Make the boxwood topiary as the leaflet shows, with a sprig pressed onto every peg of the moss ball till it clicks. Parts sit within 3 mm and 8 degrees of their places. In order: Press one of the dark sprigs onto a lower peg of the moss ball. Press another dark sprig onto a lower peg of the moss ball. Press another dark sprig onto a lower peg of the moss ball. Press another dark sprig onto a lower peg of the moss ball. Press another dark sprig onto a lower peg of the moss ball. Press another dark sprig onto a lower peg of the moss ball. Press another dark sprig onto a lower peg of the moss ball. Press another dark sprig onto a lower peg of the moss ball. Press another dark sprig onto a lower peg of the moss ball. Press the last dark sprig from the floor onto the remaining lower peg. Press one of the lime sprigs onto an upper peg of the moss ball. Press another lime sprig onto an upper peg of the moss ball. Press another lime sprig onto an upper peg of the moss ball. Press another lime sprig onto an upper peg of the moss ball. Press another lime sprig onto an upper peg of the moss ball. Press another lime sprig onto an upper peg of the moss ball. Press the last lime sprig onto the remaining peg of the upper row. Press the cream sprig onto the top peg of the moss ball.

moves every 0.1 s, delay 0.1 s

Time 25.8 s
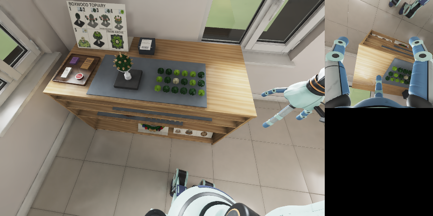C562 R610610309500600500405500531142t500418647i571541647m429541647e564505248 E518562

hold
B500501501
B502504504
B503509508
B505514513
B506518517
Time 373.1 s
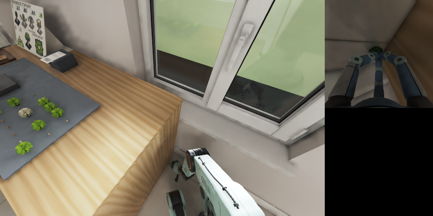C550 R525795340473584547436448556004t500489646i508505646m491505646e541656305 E488550

R501495499t500496500i504502500m496502500
R500494498t500487500i512507500m488507500
R500494499t500492500i506504500m494503500
R501495498t500487500i513507500m488507500
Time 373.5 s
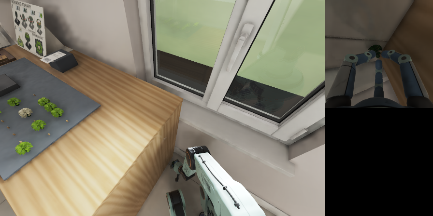C550 R525793339473584547436448556025t500479647i517510647m483510646e541654307 E488550

R501496499t500494500i505503500m495503500
R500497499t500489500i512507500m488507500
R500498500t500490500i510506500m490506500
hold
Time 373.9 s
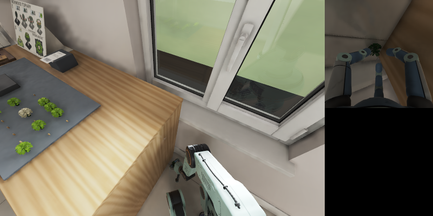C550 R525791339473584547436448556049t500466647i528516647m472516646e541652308 E488550

hold
hold
hold
R500500500499501500500
R501500500498502501500
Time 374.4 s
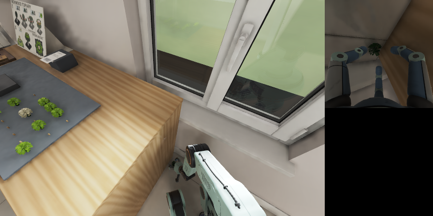C550 R525791339473584547436448556062t500461647i534520647m466520646e541652308 E488550

R501501501497503502500
R501502502496503502500t500501500i499499500m501499500
R500502502495504502500i499500500m501500500
R500502503494505503500
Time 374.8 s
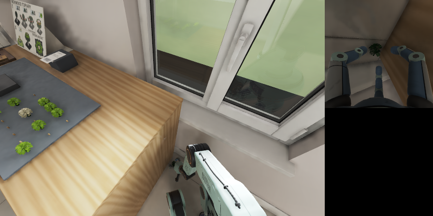C550 R526792339473586544440449562062t500461647i534519647m466519646e542652309 E488550

R500502503494506503500i499500500m501500500
R501502502494506503500t500501500i499499500
R501501502494506503500t500504499i495497499m504497499
R502501503493506503500t500501500i500499500m500499500
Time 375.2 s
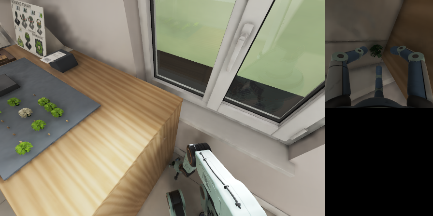C550 R526793340473588539448452571060t500462647i533519647m467519646e543651309 E488550

R501502503493506503500t500503499i496497499m504497499
R501502502494506503500t500500501i499500500m500500501
R501502502494506503500i500501500
R502502503494506504500t500500501i500500501m500500501
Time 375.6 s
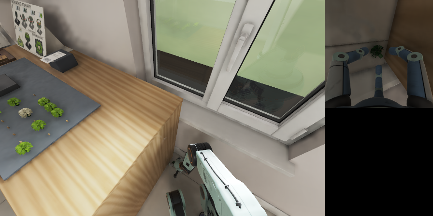C550 R526794341472590533457458580054t500464647i530517646m469517646e544651309 E488550

R502502503494505504500i501500501
R501502502493505503500
R501503502493506503500
R501503502494506503500
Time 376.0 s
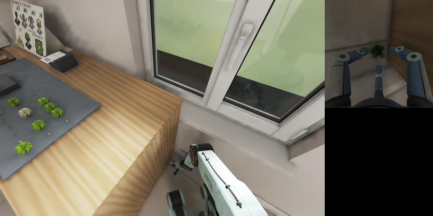C550 R527795342470592526466464587054t500465647i531518647m470517647e546652308 E488550

R501502501495505502500
R501501502496504502500
R501501502497503502500
R501501501497502501500
